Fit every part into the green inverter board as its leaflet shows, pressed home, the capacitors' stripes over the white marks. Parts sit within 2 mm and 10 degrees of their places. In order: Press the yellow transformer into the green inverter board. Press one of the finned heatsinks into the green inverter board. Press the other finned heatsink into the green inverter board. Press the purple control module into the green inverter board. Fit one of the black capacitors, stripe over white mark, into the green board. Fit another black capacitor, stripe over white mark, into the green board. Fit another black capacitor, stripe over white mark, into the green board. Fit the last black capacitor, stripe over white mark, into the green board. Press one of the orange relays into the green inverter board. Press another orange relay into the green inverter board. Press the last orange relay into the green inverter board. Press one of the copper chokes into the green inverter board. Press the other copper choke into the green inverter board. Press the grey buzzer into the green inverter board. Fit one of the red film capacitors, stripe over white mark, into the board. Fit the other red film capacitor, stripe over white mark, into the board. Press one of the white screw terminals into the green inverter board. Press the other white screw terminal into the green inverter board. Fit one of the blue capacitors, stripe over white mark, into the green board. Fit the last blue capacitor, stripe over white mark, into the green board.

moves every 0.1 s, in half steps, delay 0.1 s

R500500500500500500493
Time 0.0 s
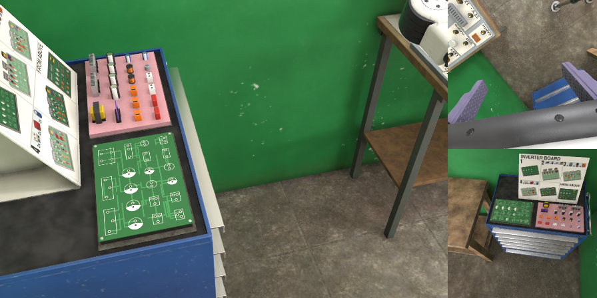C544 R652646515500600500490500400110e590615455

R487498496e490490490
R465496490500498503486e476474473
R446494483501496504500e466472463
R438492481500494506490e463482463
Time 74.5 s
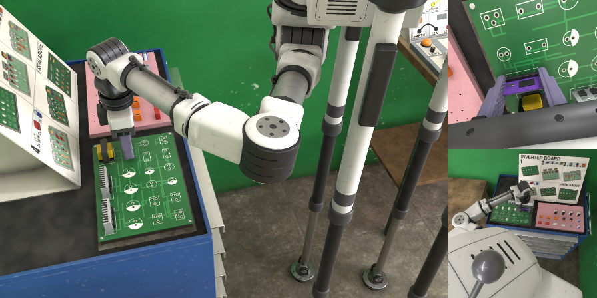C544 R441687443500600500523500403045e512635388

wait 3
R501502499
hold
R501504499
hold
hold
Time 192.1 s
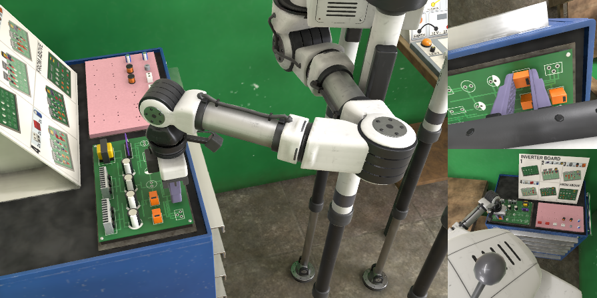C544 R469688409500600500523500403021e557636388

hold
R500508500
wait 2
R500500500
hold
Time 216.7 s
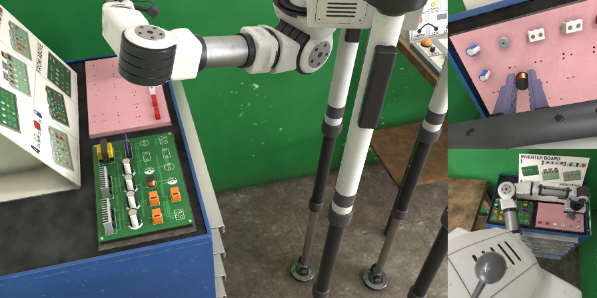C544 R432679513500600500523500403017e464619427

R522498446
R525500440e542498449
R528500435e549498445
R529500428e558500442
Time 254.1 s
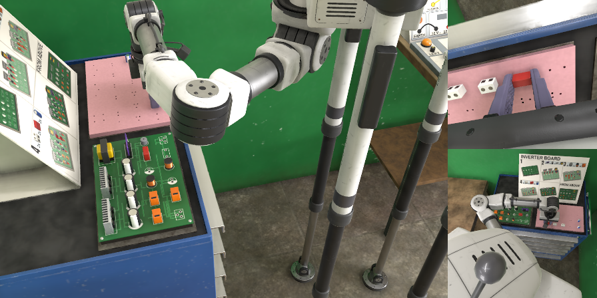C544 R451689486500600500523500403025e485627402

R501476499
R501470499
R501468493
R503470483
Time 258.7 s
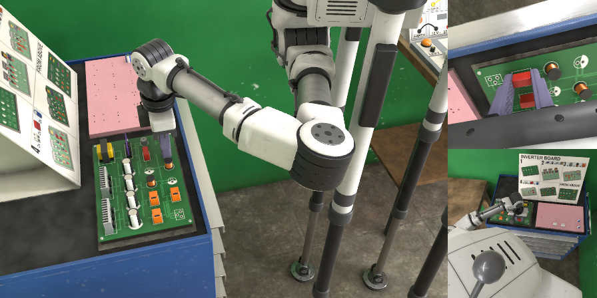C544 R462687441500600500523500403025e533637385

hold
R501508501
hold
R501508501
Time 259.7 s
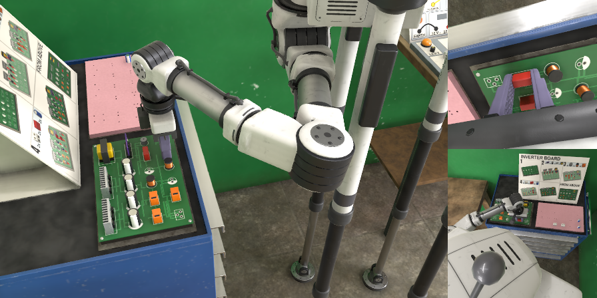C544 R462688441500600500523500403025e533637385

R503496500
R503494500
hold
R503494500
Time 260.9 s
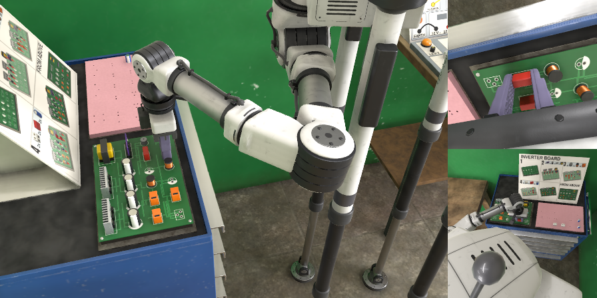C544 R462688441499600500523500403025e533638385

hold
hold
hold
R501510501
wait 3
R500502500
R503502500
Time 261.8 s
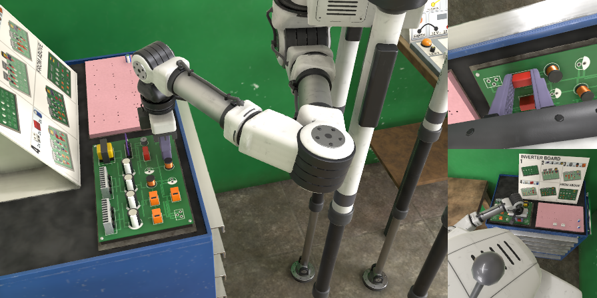C544 R462688441499600500523500403025e533638385

R503500500
R501498501
hold
hold
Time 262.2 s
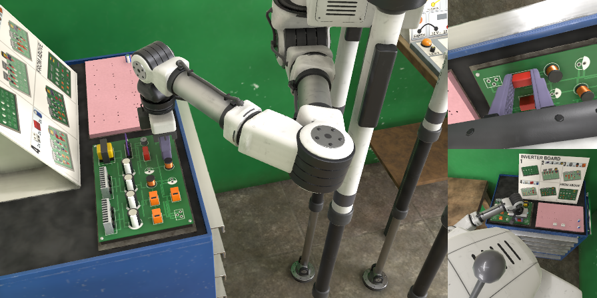C544 R462688441500600500523500403025e533638385

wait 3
R501498501501500499515
R501498501501500499508
R501498501500500500500
hold
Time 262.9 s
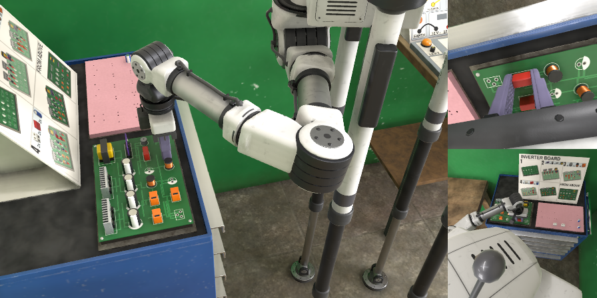C544 R462688441500600500523500403029e533638385

hold
hold
hold
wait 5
R500502500
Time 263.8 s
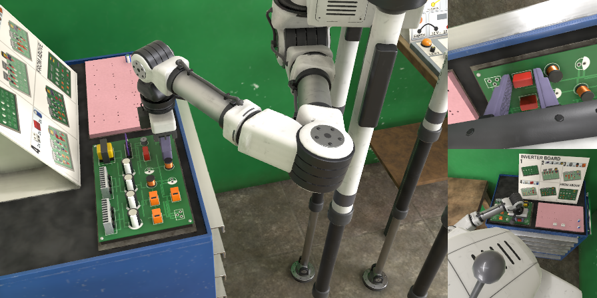C544 R462688441500600500523500403033e533638385

hold
hold
hold
R501492499
R500484500
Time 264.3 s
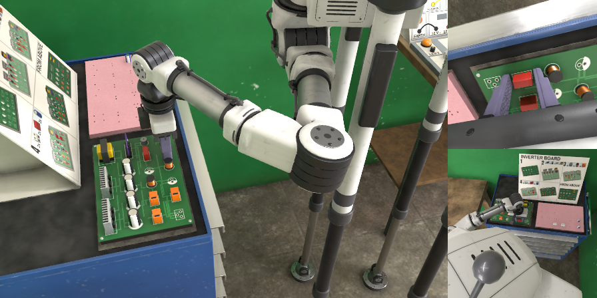C544 R462688441500600500523500403033e533637385

R500478500
R499476504
R496474513
R493474524
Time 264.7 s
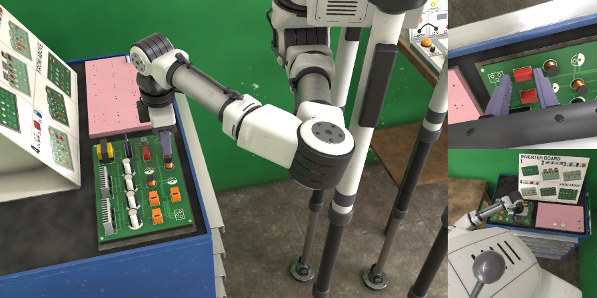C544 R462683442500600500523500403033e531635385

R489480534
R487488541
R488494550e449482509
R488498558e442480510
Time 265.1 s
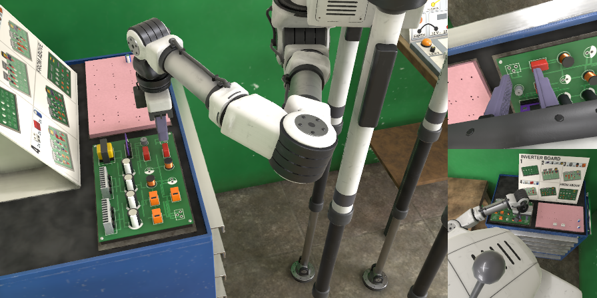C544 R459680450500600500523500403033e523632387

R485500564
R482500567
R481500568
R482500569
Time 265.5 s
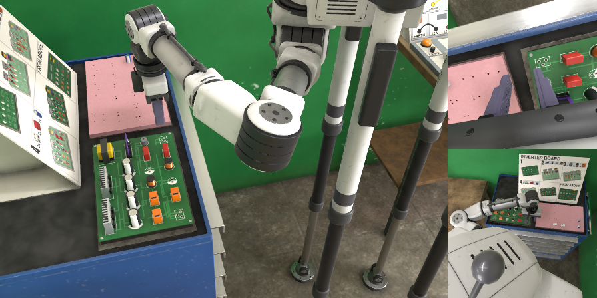C544 R456680464500600500523500403033e508629390

R483502571e428484530
R485504569e431484533
R485502564e435488534
R483498559e439490536
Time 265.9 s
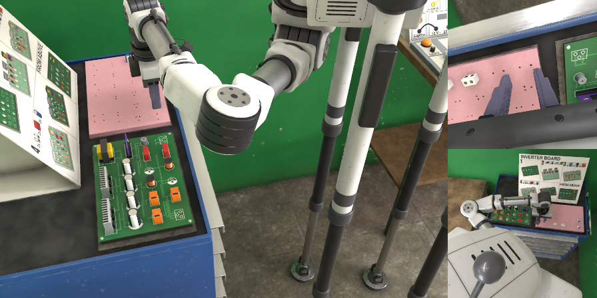C544 R453680478500600500523500403033e493626398

R485498555e446490534
R488498552
R490500550
R490502547
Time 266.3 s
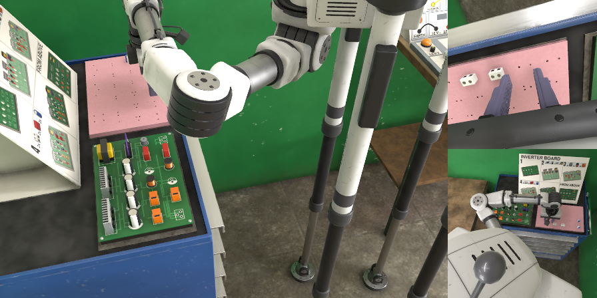C544 R450680489500600500523500403033e482624405

R490506541
R492512537
R492518528
R494524520
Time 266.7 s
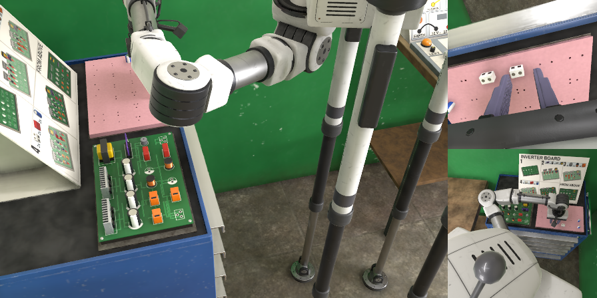C544 R448682497500600500523500403033e475624411

R496526510
R497524503
R499522499
R499518499e500502497
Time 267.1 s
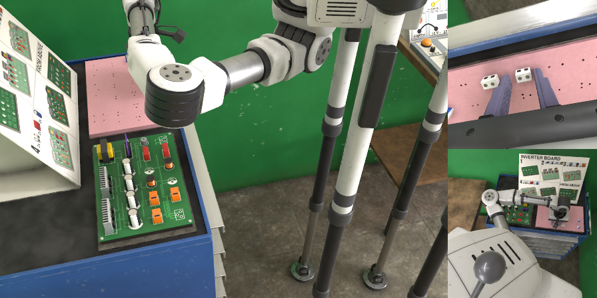C544 R448687498500600500523500403033e474627412

R499514499
R501510499
R501506499
hold
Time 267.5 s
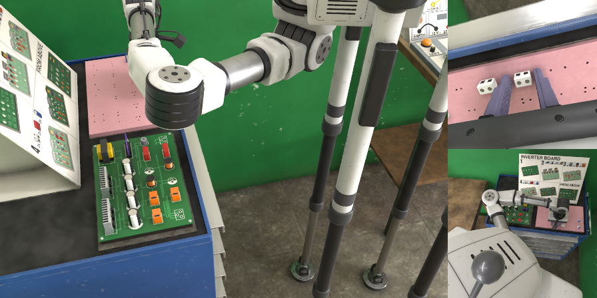C544 R448690498500600500523500403033e474627411

hold
hold
hold
R500500500500500500467
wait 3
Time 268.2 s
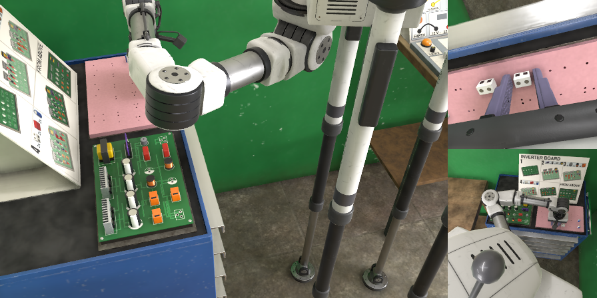C544 R448690498500600500523500403021e474627411

hold
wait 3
R500494500
R500486500
R500478500
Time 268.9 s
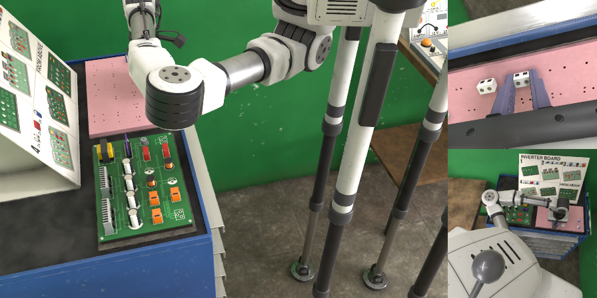C544 R448688498500600500523500403021e474627411

R501472499
R501466496
R501462490
R507470479
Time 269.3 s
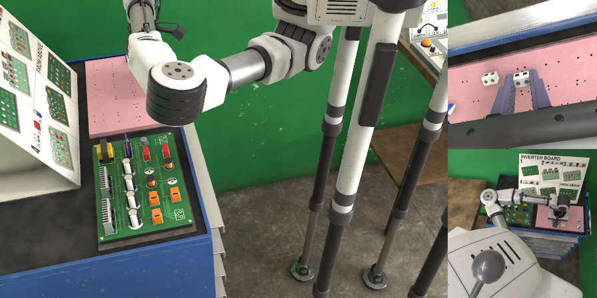C544 R448682497500600500523500403021e475624411

R511480466
R514490455e544496467
R512496448
R515500442
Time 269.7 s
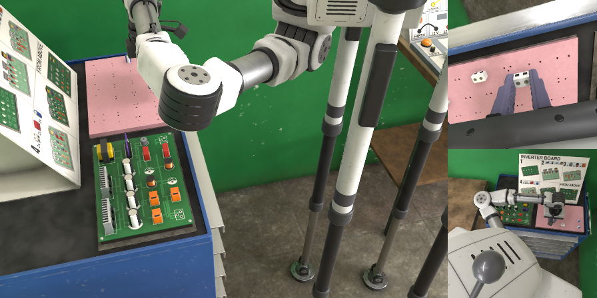C544 R450679488500600500523500403021e484623404

R515500436
R517500429
R518500425e575510459
R519500421e583510461
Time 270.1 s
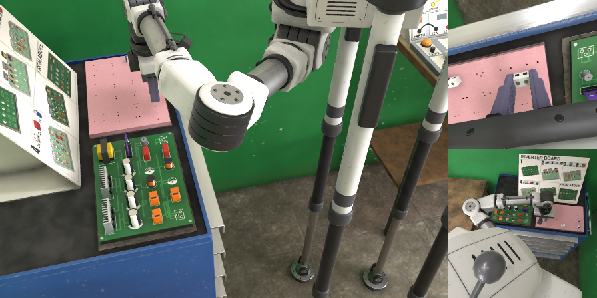C544 R454679474500600500523500403021e498626395

R522498418e589512464
R524498414e593518468
R522498409e593518474
R522502409e592520478
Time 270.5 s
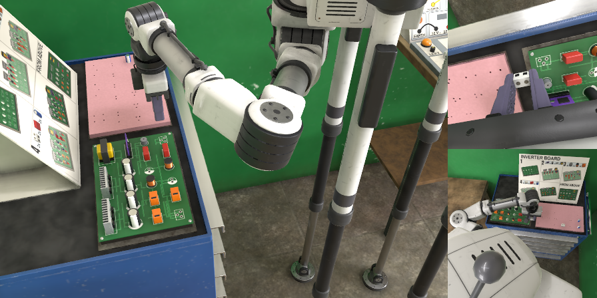C544 R458678456500600500523500403021e517630388

R522502412e588518485
R522502415e582518491
R521502416e576516497
R519502421
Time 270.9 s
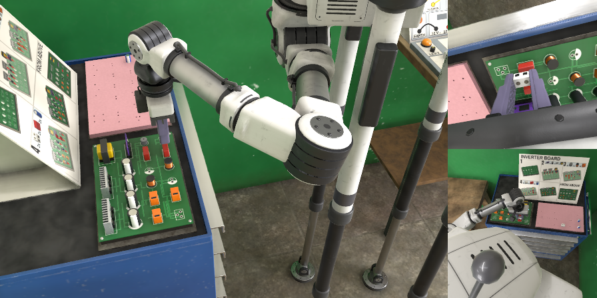C544 R463679438500600500523500403021e535634385

R518500428e562508502
R517500432e559480505
R515500433e555470510
R515500433e548484508
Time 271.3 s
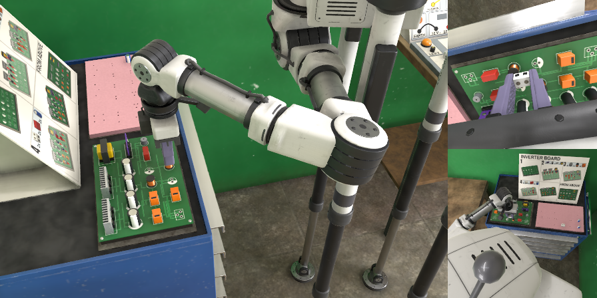C544 R466679423500600500523500403021e548632386

R517500438e541502507
R515496442
R515498450
R512498453
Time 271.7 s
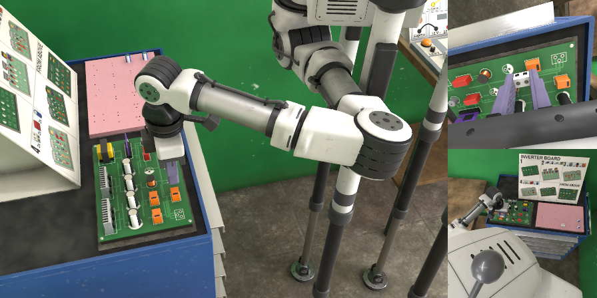C544 R469679411500600500523500403021e555633388

R510500456
R510502459
R511506463
R510510467
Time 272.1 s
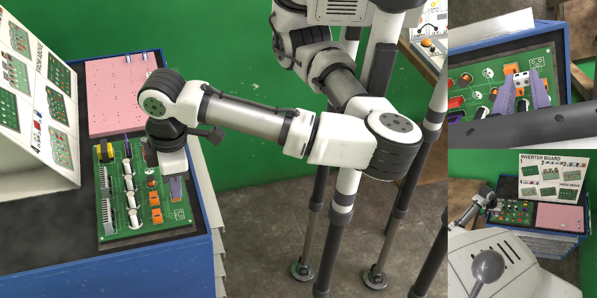C544 R471679402500600500523500403021e559635389

R507514470
R504518479e507502501
R501520490e504504501
R501520499e501518499
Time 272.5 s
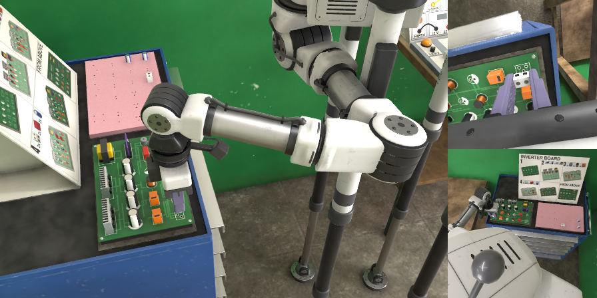C544 R472682398500600500523500403021e561636389

R500520500e499528499
R500516500e499522499
R501512499
hold
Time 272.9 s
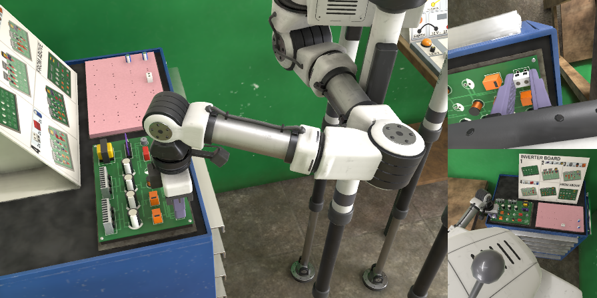C544 R472686398500600500523500403021e561641389

hold
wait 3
R497500500
hold
R497502500
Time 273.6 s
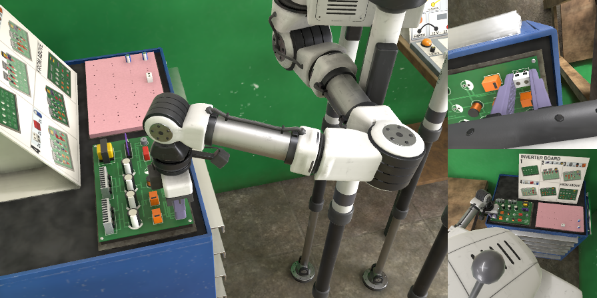C544 R472686398500600500523500403021e561641389

R500502500
R500502500
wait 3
R500502500
R500506500
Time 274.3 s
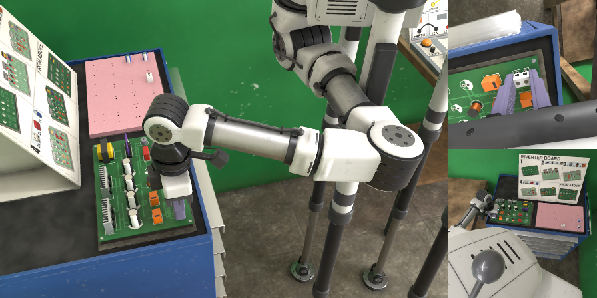C544 R472687398500600500523500403021e561641389

R500510500
R500510500
R500510500
R500512500
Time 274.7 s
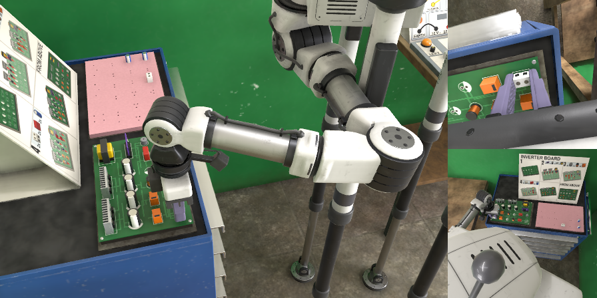C544 R472688398500600500523500403021e561642389

R500512500
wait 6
R501510499
hold
hold
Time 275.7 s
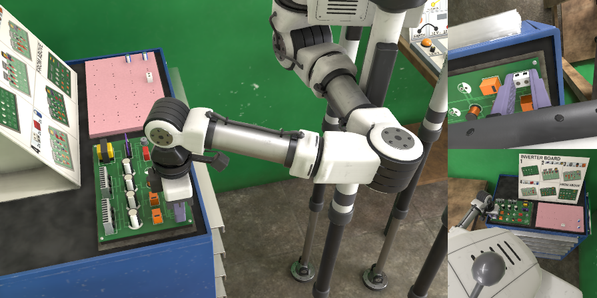C544 R472689398500600500523500403021e561642389

R499500499
R501500499
R501498499
hold
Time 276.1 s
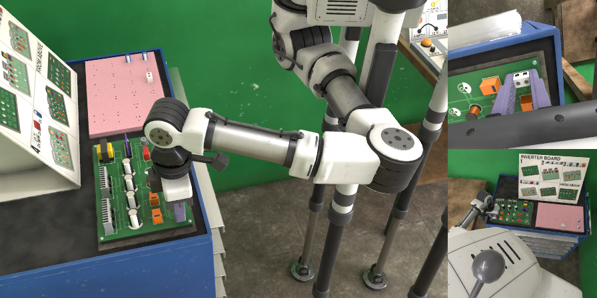C544 R472689398500600500523500403021e561643389

R503496497
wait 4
R500500500
hold
hold
hold
R501500499500500500515
R501500499500500500511
hold
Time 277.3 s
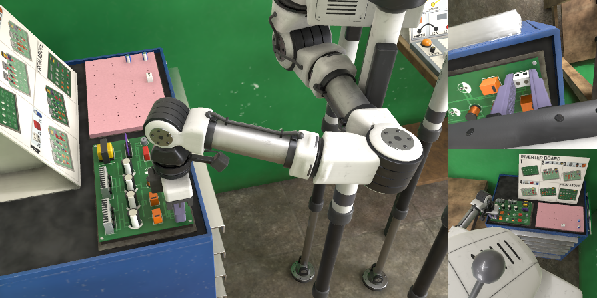C544 R472689398500600500523500403021e561643389

hold
hold
hold
hold
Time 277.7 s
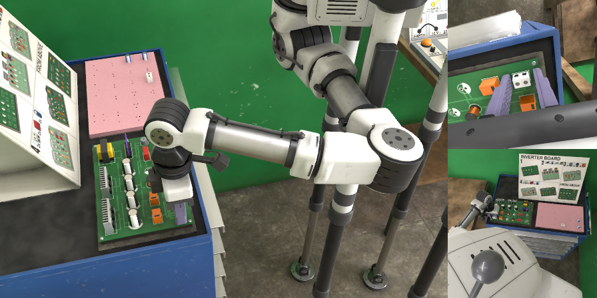C544 R472689398500600500523500403032e561643389

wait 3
R500494500
hold
R500496500
hold
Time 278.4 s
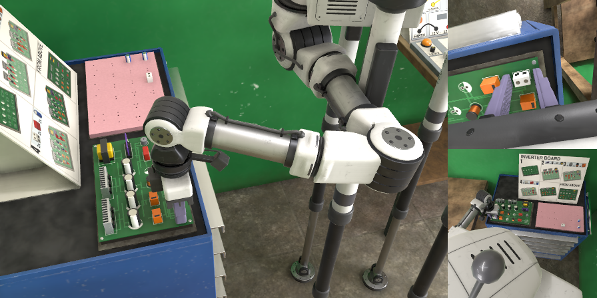C544 R472688398500600500523500403032e561642389

hold
R500492500
R500484500
R500474500
R500470503e500462500
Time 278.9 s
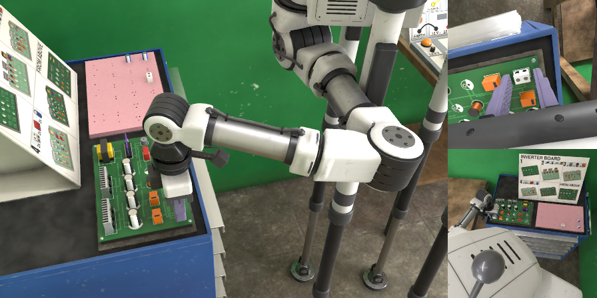C544 R472685398500600500523500403032e561641389

R497468511e500442503
R494470523e493450501
R489478537e484474499
R486488545e479488496
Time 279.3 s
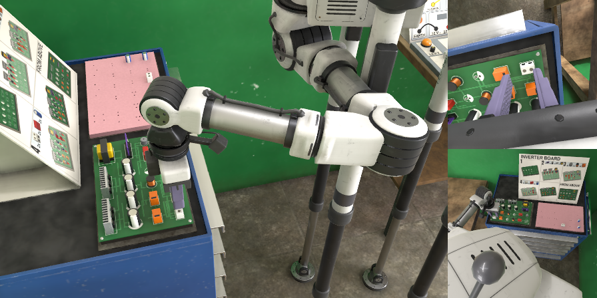C544 R471679402500600500523500403032e560632389

R486496554e475492494
R485498561
R483500571
R481500576
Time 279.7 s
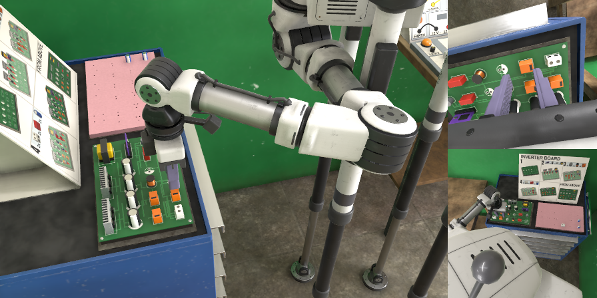C544 R468678415500600500523500403032e553630388

R479500584e448484493
R481500588e441480495
R481502593e429482495
R476504598e418484498
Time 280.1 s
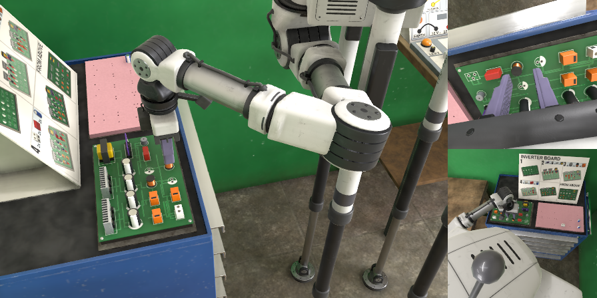C544 R464678433500600499523500403032e541627386

R475502599e410480503
R477498601e404478509
R476494598e401478515
R475494596e400478522
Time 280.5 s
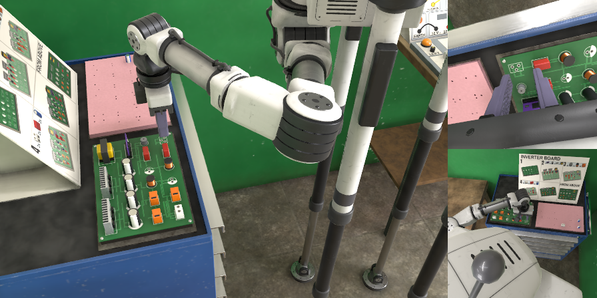C544 R459678454500600499523499403032e521622388

R475498593e401480529
R476502592e403482533
R476504586e408484539
R475504582e413486543
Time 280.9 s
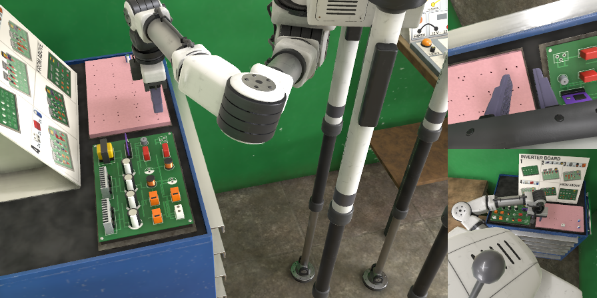C544 R454678473500600499523499403032e501618396

R481504576e421488543
R483502574e428490544
R485500569e435490546
R483498565e441492546
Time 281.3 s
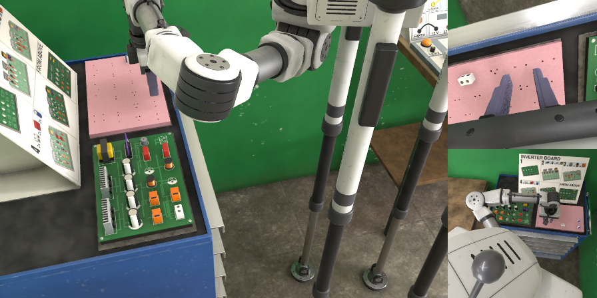C544 R451679488500600500523500403032e485615405

R483498559e449494543
R485500555e454494541
R485500552
R486502551
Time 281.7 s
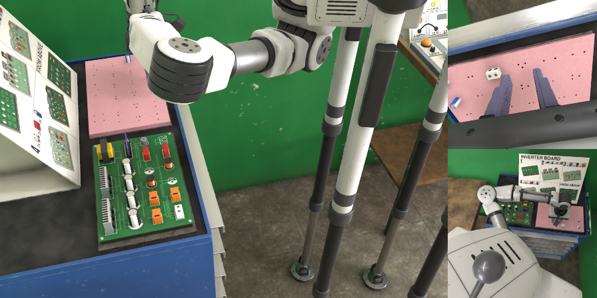C544 R447678500500600500523500403032e475614415

R488508547
R487512541
R490520530
R494526520
